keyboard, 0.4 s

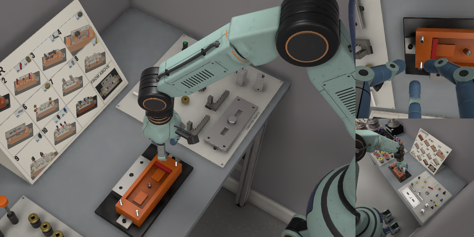R -31 1053 673, 5 99 9, -89 8 -45, 31, tips 0 -23 147, 20 12 146, -20 12 146. Base. Camera 1153, 0 81 58, 100 0 0

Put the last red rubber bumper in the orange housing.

> d10 r3 w61 i1 e42 j4 x1
